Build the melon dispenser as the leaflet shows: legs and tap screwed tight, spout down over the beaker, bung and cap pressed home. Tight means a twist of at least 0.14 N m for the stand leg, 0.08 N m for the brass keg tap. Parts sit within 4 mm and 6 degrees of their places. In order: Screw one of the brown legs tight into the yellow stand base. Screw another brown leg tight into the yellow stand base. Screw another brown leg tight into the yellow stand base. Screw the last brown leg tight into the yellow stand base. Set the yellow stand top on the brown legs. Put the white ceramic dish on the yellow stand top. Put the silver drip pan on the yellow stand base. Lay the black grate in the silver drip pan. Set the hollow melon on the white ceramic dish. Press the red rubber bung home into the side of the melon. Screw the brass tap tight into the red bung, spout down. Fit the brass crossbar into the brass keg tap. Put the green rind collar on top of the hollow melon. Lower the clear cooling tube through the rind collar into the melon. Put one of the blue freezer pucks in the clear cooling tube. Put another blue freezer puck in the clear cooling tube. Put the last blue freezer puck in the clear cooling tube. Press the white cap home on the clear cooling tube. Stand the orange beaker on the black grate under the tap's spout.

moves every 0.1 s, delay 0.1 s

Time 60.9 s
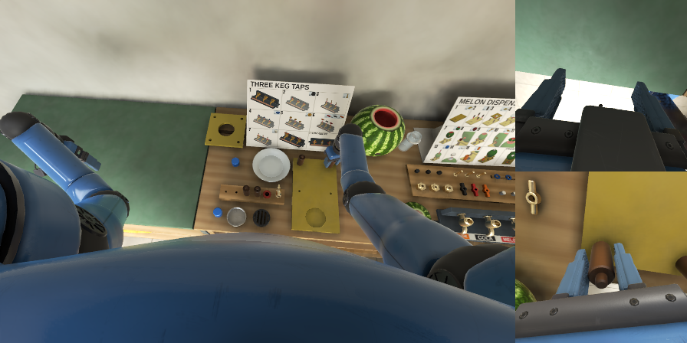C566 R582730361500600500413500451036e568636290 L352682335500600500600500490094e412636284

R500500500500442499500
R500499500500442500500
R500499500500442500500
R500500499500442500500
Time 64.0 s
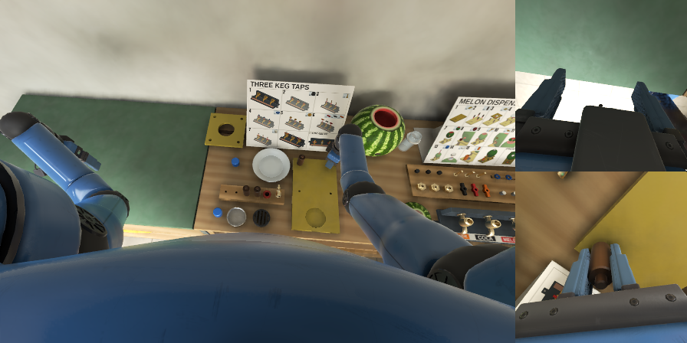C566 R582730360500600500421500439027e567636290 L352682335500600500600500490094e412636284

R500498500500558500500
R500498500500558500500
R500498500500559500500
R500498500500558500500
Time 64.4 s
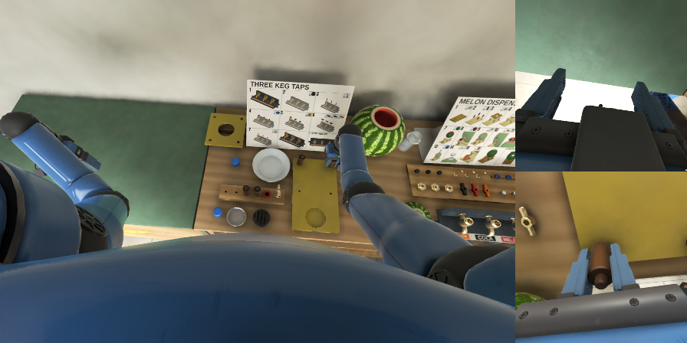C566 R582730360500600500403500524027e567636290 L352682335500600500600500490094e412636284

R500498500500558500500
R500498500500558500500
R500498500500558500500
R500498500500558500500
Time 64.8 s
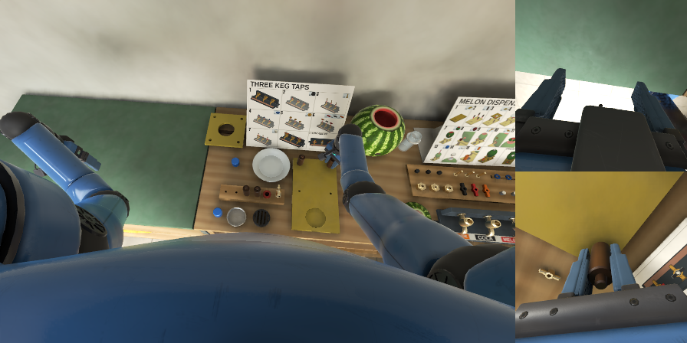C566 R582730360500600500458500591027e567636290 L352682335500600500600500490094e412636284

R500498500500558500500
R500498500500558500500
R500498500500559500500
R500498500500559500500
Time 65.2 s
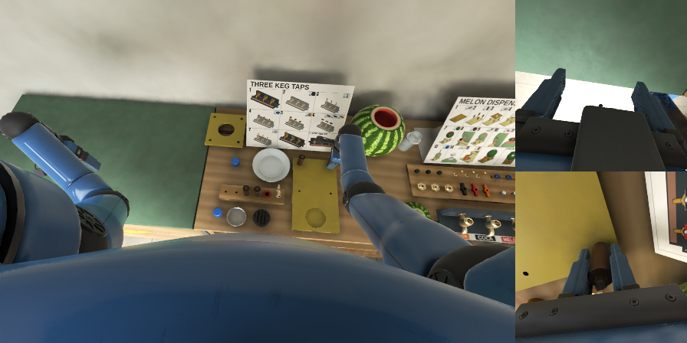C566 R582730360500600500534500594027e567636290 L352682335500600500600500490094e412636284

R500498500500558500514
R500498500500558500509
R500498500500554500500
R500498500500533500500
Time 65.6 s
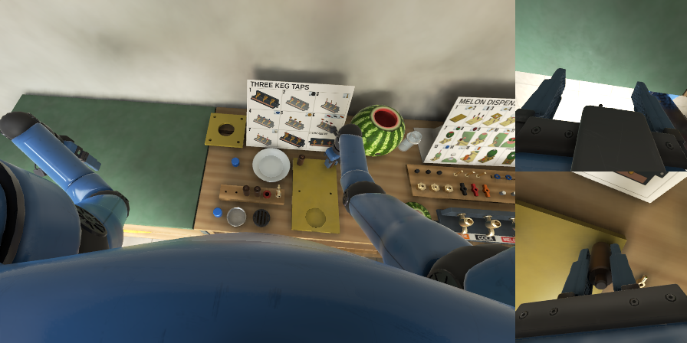C566 R582730360500600500598500521028e567636290 L352682335500600500600500490094e412636284

R500499499500507500500
R500501498500479500500
R500501499500457500500
R500500499500448500500
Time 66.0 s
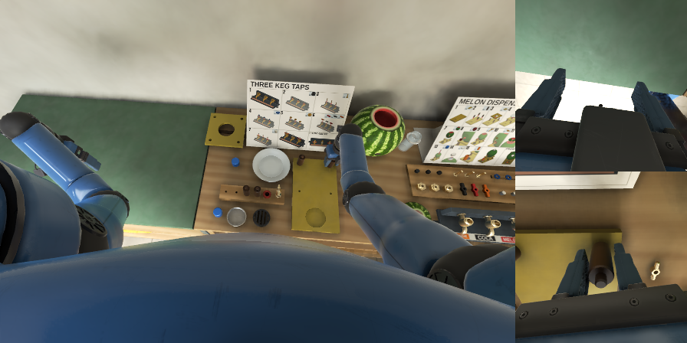C566 R582730361500600500597500526036e568637290 L352682335500600500600500490094e412636284

R500500499500447500500
R500500499500447500500
R500500500500446500500
R500500500500446500500
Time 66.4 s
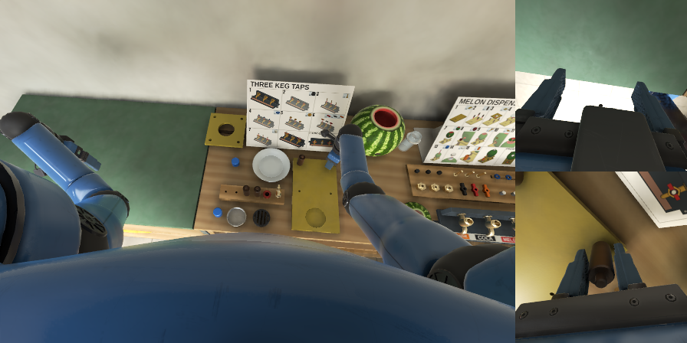C566 R582730360500600500556500583036e567637290 L352682335500600500600500490094e412636284

R500500500500447499500
R500499500500447499500
R500499500500447500500
R500500500499447500500
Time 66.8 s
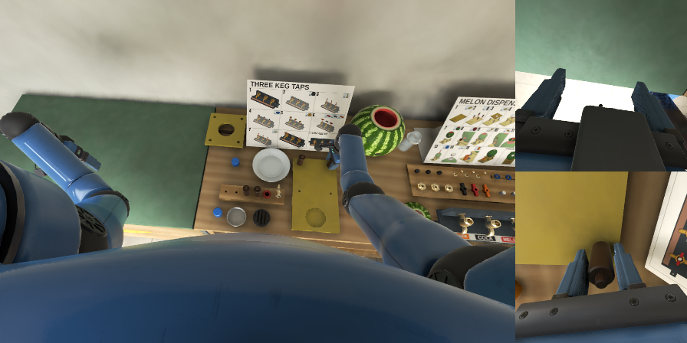C566 R582730361500600501467500594036e567637290 L352682335500600500600500490094e412636284

R500500499499447500500
R500499500500446500500
R500500500500447500500
R500500500500447500500
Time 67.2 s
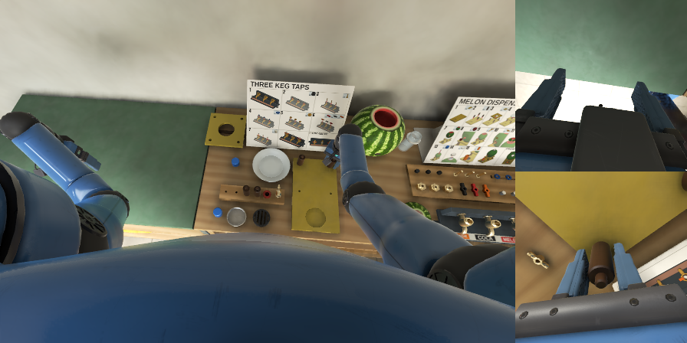C566 R582730361500600500408500540036e567636290 L352682335500600500600500490094e412636284

R500499500500447500500
R500499499500447500500
R500500499500447500500
R500500500500447500500
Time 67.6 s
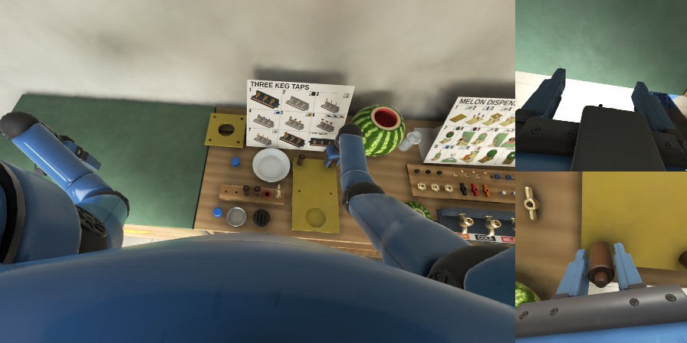C566 R582730360500600500408500460036e567637290 L352682335500600500600500490094e412636284

R500500500500447500500
R500500500500446500500
R501500500500446500486
R501499500500447499500
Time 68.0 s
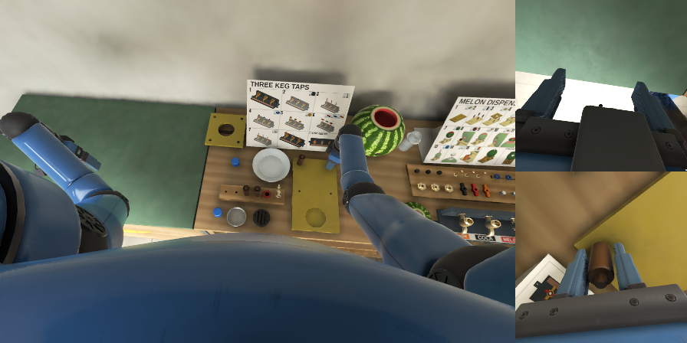C566 R582730360500600500467500405036e568636290 L352682335500600500600500490094e412636284

R500499500500451499500
R499500500500469500500
R500500500500493500500
R500500499500522500500
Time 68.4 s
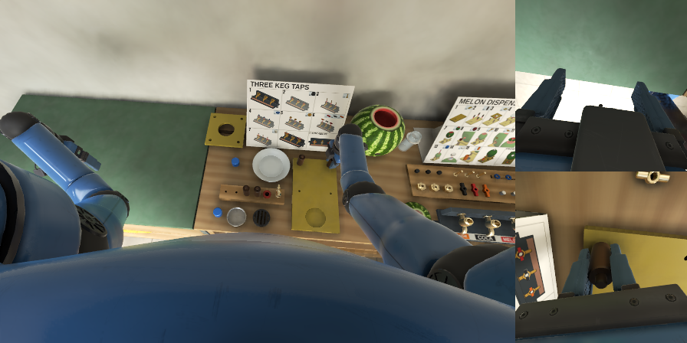C566 R582730361500600500523500403027e567636290 L352682335500600500600500490094e412636284

R500500499500545500494
R500500500500553500500
R500500500500554500500
R500500500500555500500
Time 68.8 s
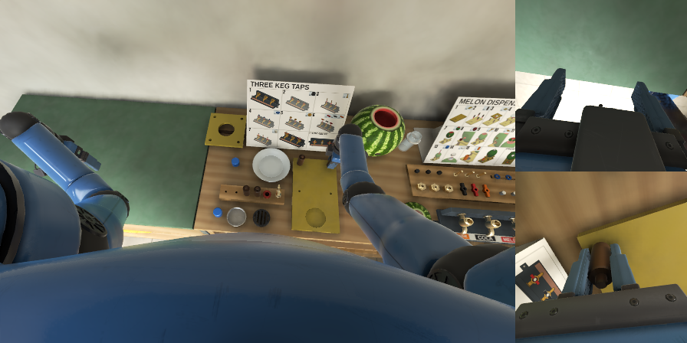C566 R583730360500600500459500409027e567636290 L352682335500600500600500490094e412636284

R500500500500555500500
R500500500501554500500
R500500500501554500500
R500500501500555500500
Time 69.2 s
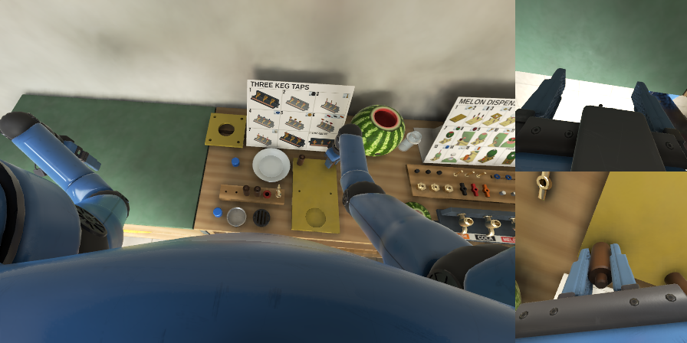C566 R582730360500600500405500469027e567637290 L352682335500600500600500490094e412636284

R500500501501555500500
R500500501501555500500
R501500501500555500490
R501500500500555500500
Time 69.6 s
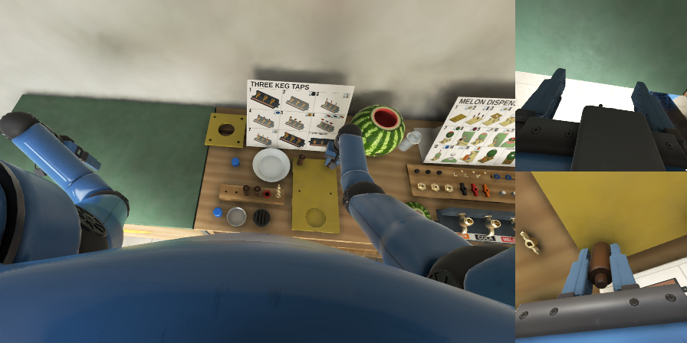C566 R582730361500600500414500550028e568636291 L352682336500600500600500490094e412636284

R500500499500556500500
R500500499500556500500
R500500500500553500500
R500500500500538500500
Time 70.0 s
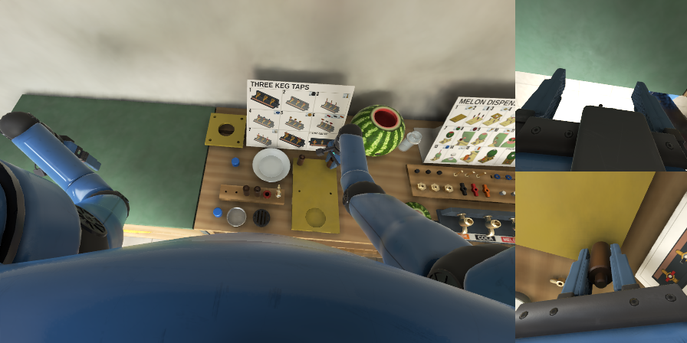C566 R582730360500600500478500598028e568636290 L352682335500600500600500490094e412636284

R500500500500523500500
R500500500500510500500
R500500500500504500500
hold
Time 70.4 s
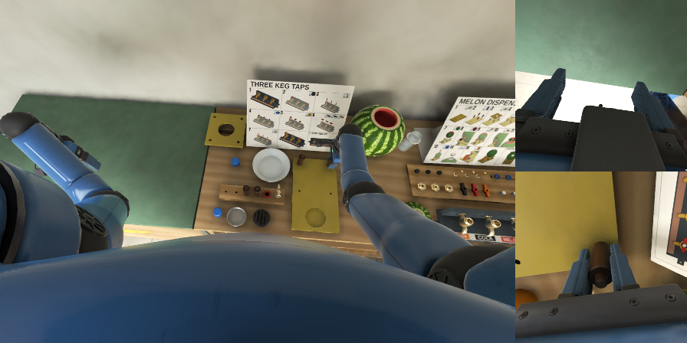C566 R582730361500600500507500600027e567636290 L352682335500600500600500490094e412636284

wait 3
R500501500
hold
hold
R500501500500502500514
R500501500500502500509
hold
hold
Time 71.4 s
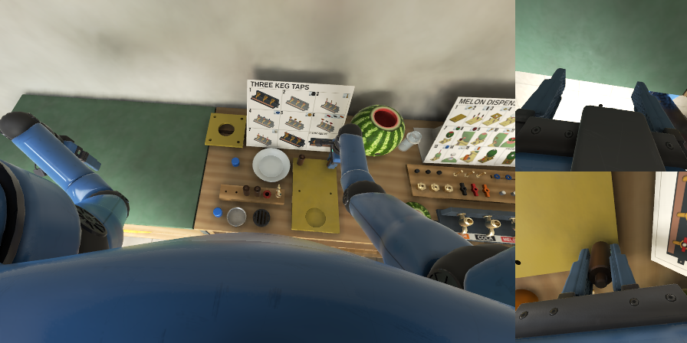C566 R582730361500600500507500600028e568636291 L352682336500600500600500490094e412636284

hold
hold
hold
hold
hold
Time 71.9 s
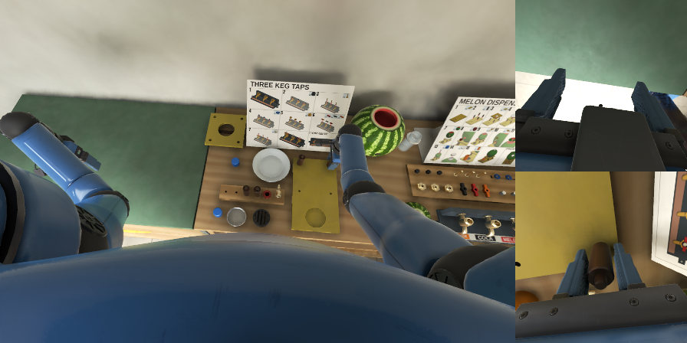C566 R582731361500600500509500600036e568636291 L352682335500600500600500490094e412636284

hold
R500493499
R500485500
R500479500
R500475499
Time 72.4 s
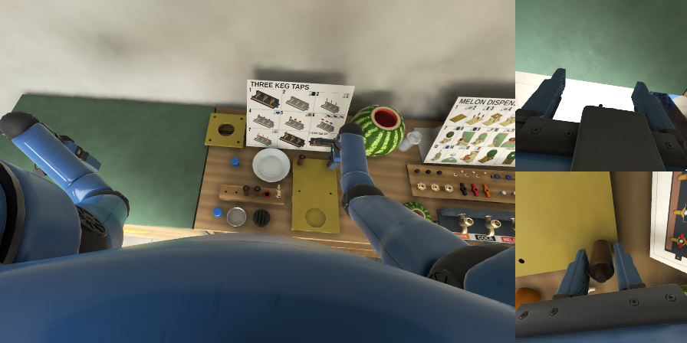C566 R582727360500600500509500600036e567638288 L352682335500600500600500490094e412636284

R500473498500498500500
R498471499500495500500
R491475498500485500500
R483481496500474500520
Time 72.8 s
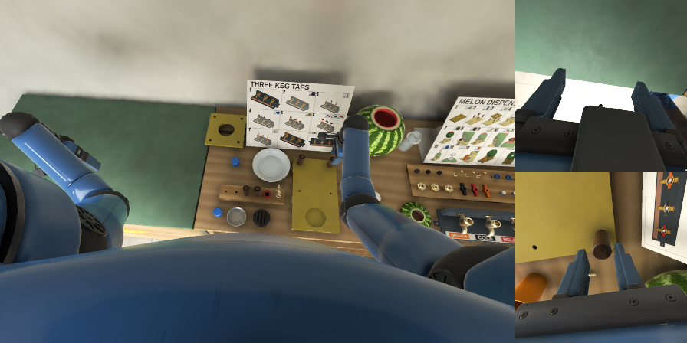C566 R581714360500600501502499600036e565641282 L352682335500600500600500490094e412636284

R472484493499465500500
R463485491499459500500
R457488489499457501500
R453491487499456502500
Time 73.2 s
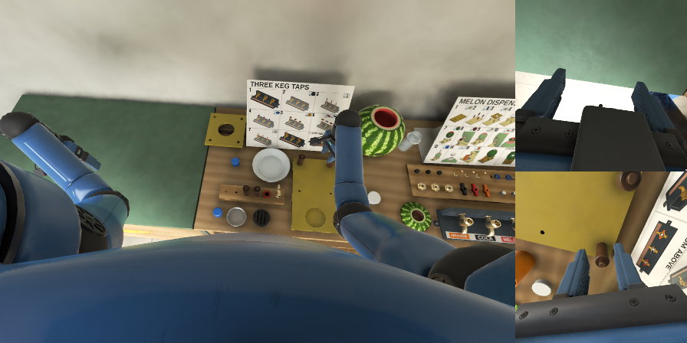C566 R570707357500600500456500590038e561643278 L352682335500600500600500490094e412636284

R450493486499456502500
R448495486499456502500
R447496486499456502500
R446497485500456501500
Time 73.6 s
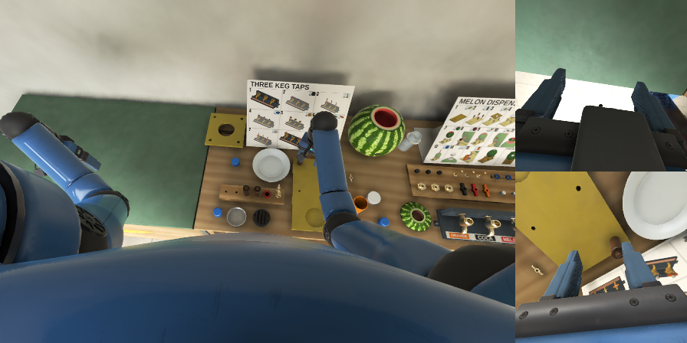C566 R548704352498600498409499541056e555646273 L352682335500600500600500490094e412636284

R447495486501456501500
R448494487502456502500
R451494488504457502500
R453494487504457501500
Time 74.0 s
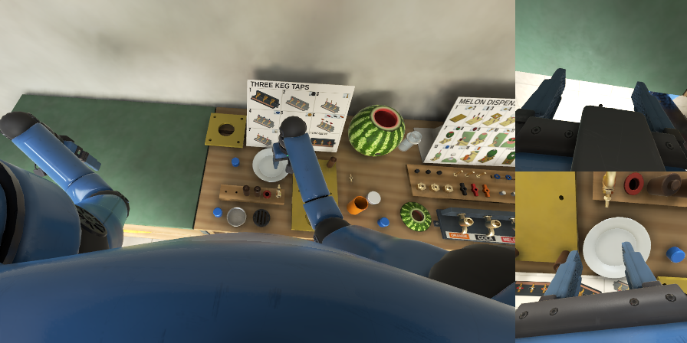C566 R522702345498600499406498466056e548646269 L352682335500600500600500490094e412636284

R457496485503456500500
R461499482503456499500
R466503479501456499500
R470506477500457499500
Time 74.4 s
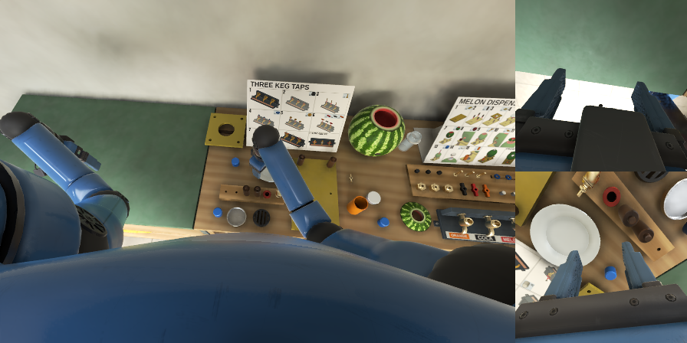C566 R503701337498600503448502414056e543647266 L352682335500600500600500490094e412636284

R474509477499459498500
R480511479499463498500
R488511486499472499500
R494510492499482500500
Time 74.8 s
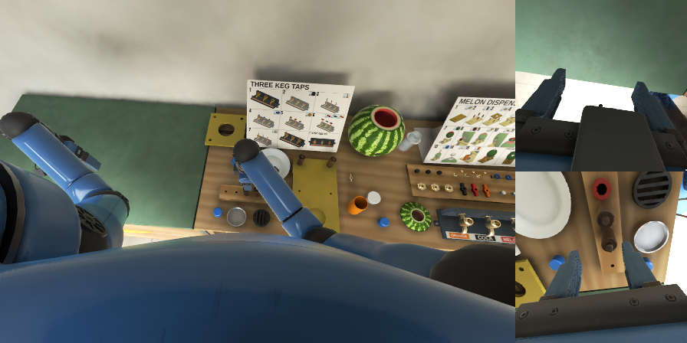C566 R493705328500600501506501400056e541647263 L352682335500600500600500490094e412636284

R498506497499491500500
hold
hold
R500499500
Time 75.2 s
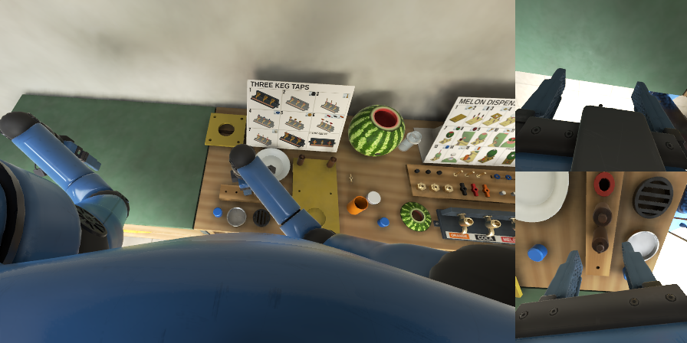C566 R492707327500600500518500402056e540647263 L352682335500600500600500490094e412636284

hold
hold
R499509500
R498519501
R498525501
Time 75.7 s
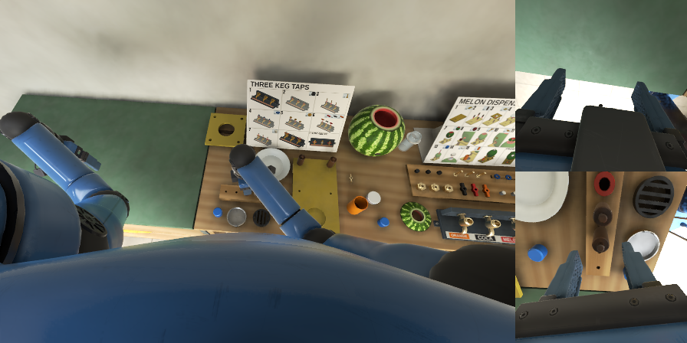C566 R491709327500600500517500402056e540647264 L352682335500600500600500490094e412636284

R499528500
R500527499
R500523500
R500518500
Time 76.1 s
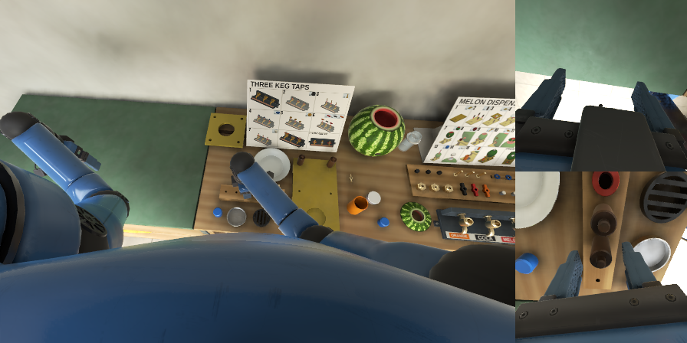C566 R491721327500600500517500402056e539646265 L352682335500600500600500490094e412636284

R501512500
R501506500
R500502500
hold
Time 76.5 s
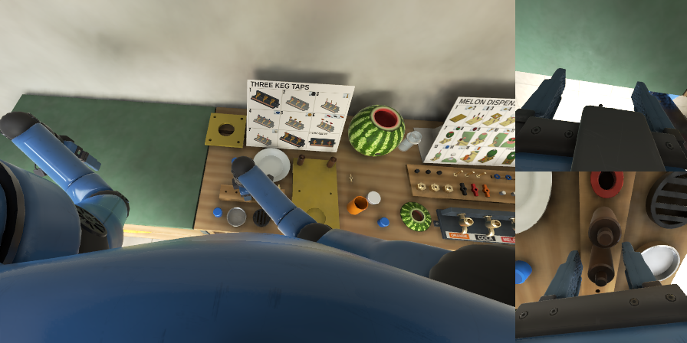C566 R491727327500600500517500402056e538645266 L352682335500600500600500490094e412636284

R500500499500499500468
hold
hold
hold
